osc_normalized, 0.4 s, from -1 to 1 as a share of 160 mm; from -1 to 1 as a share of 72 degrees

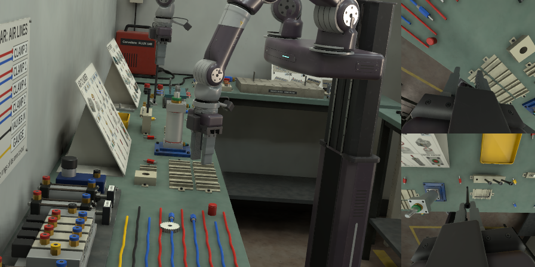R 462 -322 277, 1 0 -100, 0 -100 0, 12. L 473 338 111, 0 0 -100, 34 -94 0, 39. Base. Camera 930 1868 543, -27 -93 -22, -96 26 9

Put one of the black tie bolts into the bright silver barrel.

[-0.132, 0.497, 0.244, -0.001, 0.000, 0.383, 1.00, 0.000, 0.003, -0.001, 0.000, 0.000, 0.000, 0.18, 0.000, 0.000, 0.000]
